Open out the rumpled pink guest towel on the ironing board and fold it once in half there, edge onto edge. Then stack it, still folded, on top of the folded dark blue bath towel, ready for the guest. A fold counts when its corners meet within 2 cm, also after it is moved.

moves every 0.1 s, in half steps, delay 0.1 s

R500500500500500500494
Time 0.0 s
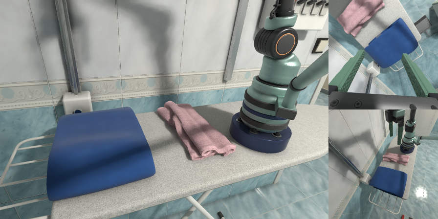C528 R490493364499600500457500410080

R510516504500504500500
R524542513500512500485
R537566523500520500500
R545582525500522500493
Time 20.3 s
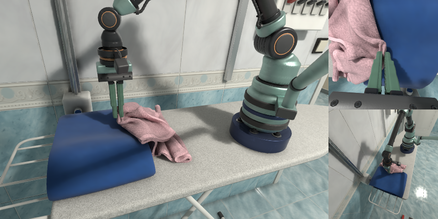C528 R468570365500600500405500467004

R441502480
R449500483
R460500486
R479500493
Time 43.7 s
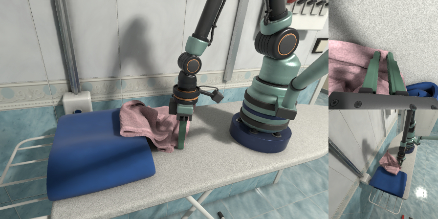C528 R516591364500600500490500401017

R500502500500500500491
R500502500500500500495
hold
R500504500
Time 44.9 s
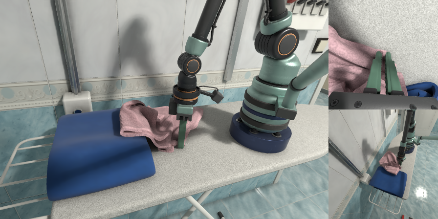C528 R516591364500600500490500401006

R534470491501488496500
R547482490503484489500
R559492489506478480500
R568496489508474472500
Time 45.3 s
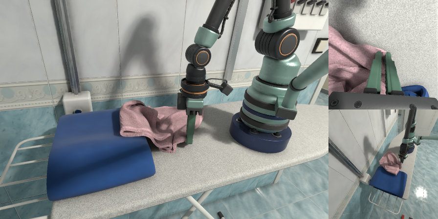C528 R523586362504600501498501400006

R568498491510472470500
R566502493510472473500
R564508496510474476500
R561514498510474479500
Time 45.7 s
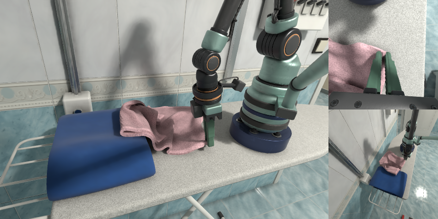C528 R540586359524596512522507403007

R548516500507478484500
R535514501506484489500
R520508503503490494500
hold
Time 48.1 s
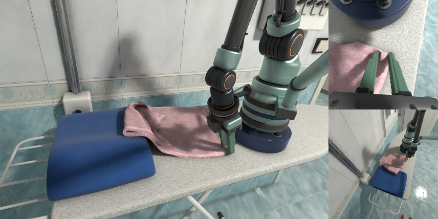C528 R550589359532592522538509408021

hold
R500476500503500497500
R499452501503500494509
R489444509499504499500
R473444521493510501527
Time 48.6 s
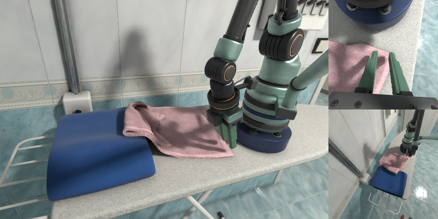C528 R549581360534592521537508407030

R451448541484516507500
R428452555479518516512
R415460560480514526500
R410464557485508533500
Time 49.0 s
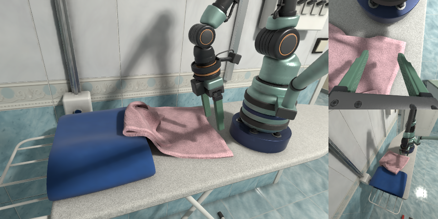C528 R534570372525597505525498403062

R410466551490500530500
R411470544494496523500
R410474543497492517500
R410476543499490516500
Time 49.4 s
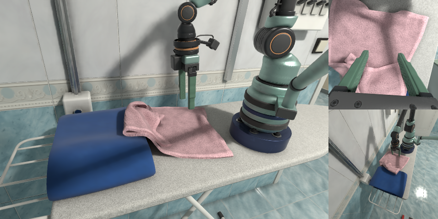C528 R515563384507600500527498404062

R421480537500490514500
R439488530501492510500
R465494518500496506500
hold
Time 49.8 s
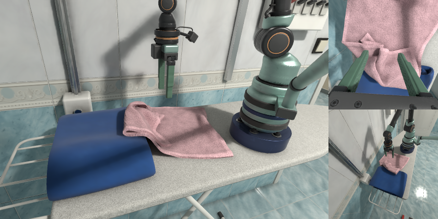C528 R502560390501600500533500405062

hold
hold
R501510507500522500488
R503520517500544500475
R504526524500560500500
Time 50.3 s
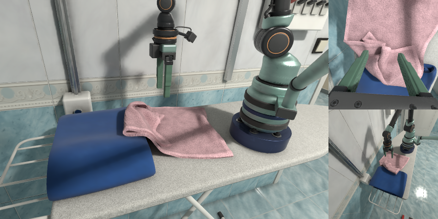C528 R502562392500600500522500402062

R503530525500570500467
R504532527500574500500
R506534525500574500474
R507536524501574501500
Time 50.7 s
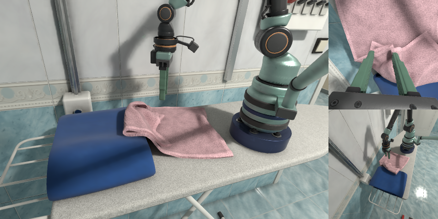C528 R503568397500600500471500404027

R507536521501574501500
R507536521500574500500
R507536521500572500500
R507532518500562500500
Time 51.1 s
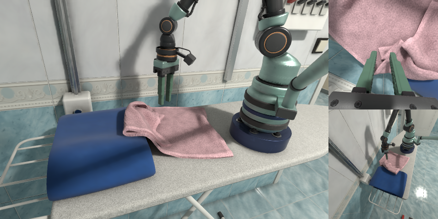C528 R504576402500600500425500434027

R507524513500548500500
R503512506500526500500
R501504501500510500500
hold
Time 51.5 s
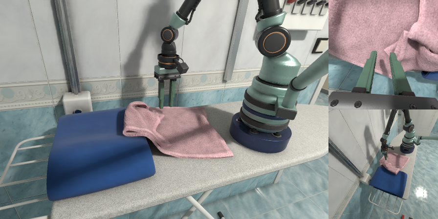C528 R505581405500600500409500459027

hold
R494516494
R490532490
R493536493
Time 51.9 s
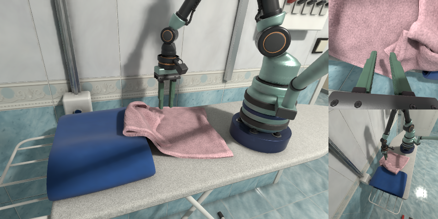C528 R505583404500600500409500459027

R497532500
R500524500
R500516500
hold
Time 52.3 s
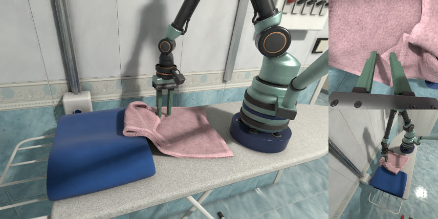C528 R504589403500600500409500459027

hold
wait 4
R500502500
R500502500500500500486
hold
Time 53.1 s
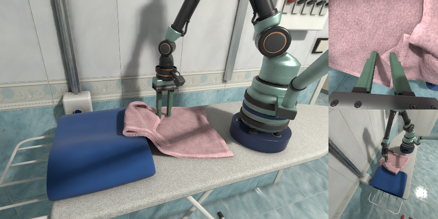C528 R504590403500600500409500459027

hold
hold
hold
hold
hold
hold
R500502500
hold
hold
hold
hold
hold
hold
hold
hold
R500502500
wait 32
R501502499500500500494
R501502499500500500494
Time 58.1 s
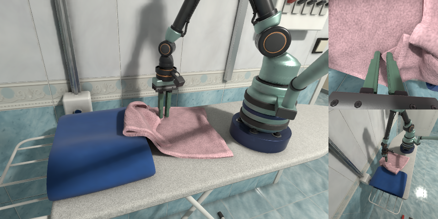C528 R504590403500600500409500459013

R501502501500500500494
R501500501500500500495
R500500500
R500502500
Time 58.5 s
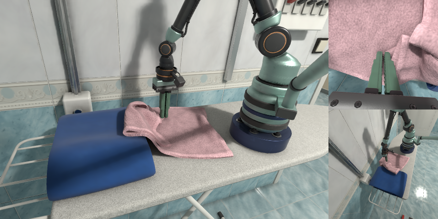C528 R504590403500600500409500459004

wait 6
R500502500
hold
hold
hold
hold
hold
R500490500
R500478500500500500511
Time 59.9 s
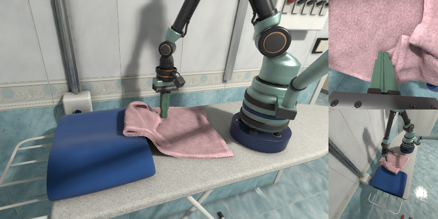C528 R504590403500600500409500459000

R501474499
R501476499499498499530
R501482501
R501488501500500500500
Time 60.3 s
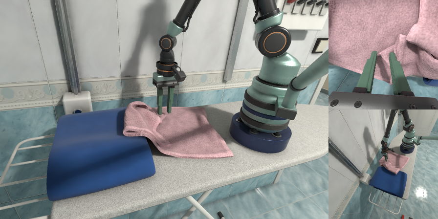C528 R504585403500600500409500459030

R501494501
hold
hold
hold
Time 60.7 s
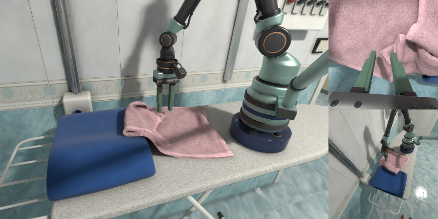C528 R504584404500600500409500459030

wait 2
R499512499501496507500
R499524499504490513500
R499528499506488517500
R497526500506490517500
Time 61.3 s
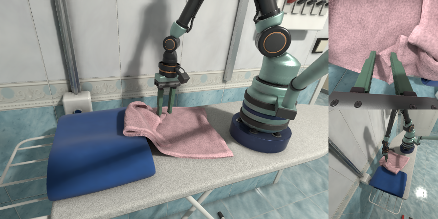C528 R504588403492600502412494454030

R499516499
R500506500501498501500
R500500500500498500500
R500500500500500500497
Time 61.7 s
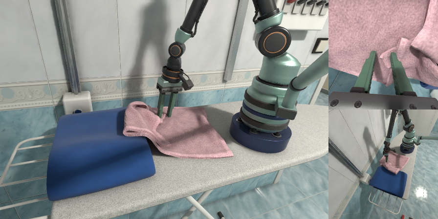C528 R504590403488599504413491451030

R500502500500500500500
R500502500
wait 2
R500502500
hold
R500502500500500500490
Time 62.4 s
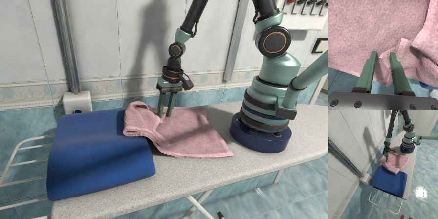C528 R504590403488599504413491451027

R500502500500500500490
R500502500500500500490
R501502501500500500495
hold
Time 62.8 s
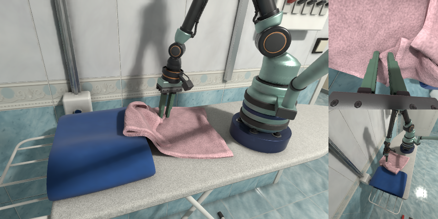C528 R504590403487599504413491451012

hold
R501502501499500499494
R501502501499500499494
R500502500500500500495
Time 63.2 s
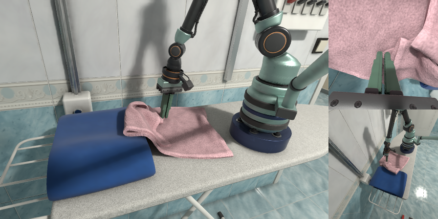C528 R504590403488599503413491451004

hold
hold
hold
hold
R500502500
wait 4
R501490501497502492500
R501478501494504483500
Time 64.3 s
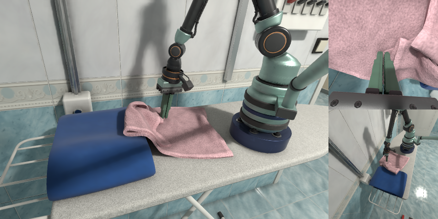C528 R504590403488599503413491451002

R496468501494508483500
R492462500496510487500
R486464500497514492500
R482466499500516497500
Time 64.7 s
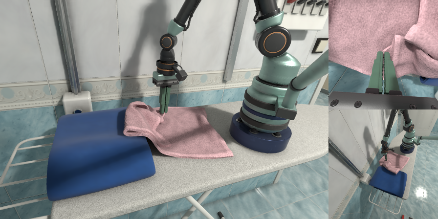C528 R503583403499600500410500457002

R480472497500516500500
R483478497500514500500
R490490499500508500500
hold
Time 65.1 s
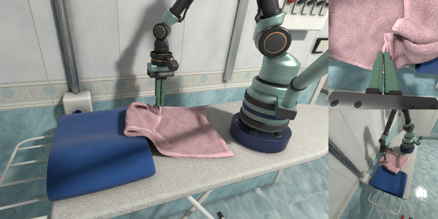C528 R499578403500600500406500467002

hold
hold
R490480499500504500500
R477458497500506500500
R465446496500508500500
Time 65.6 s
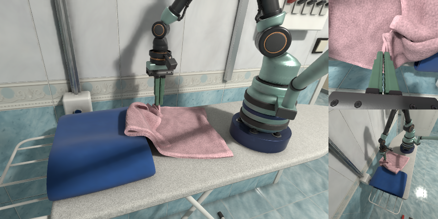C528 R497575403500600500405500469002

R458446494500510500500
R450450493500512500500
R446454492500514500500
R441458492500516500500
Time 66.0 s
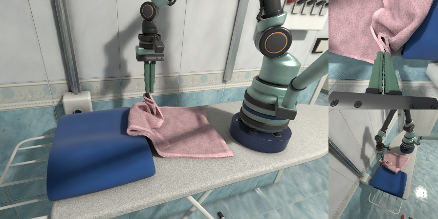C528 R488563401500600500403500476002

R434464490500516500500
R431478490500516500500
R429492489501516501500
R429506486501516501500
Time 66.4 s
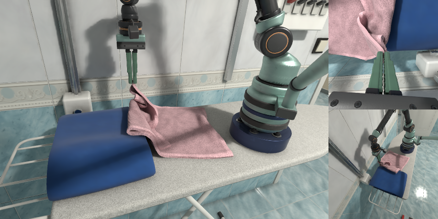C528 R475557399501600500401501487002

R429514486501516501500
R431520485501516501500
R431524485501518501500
R433530485501520501500
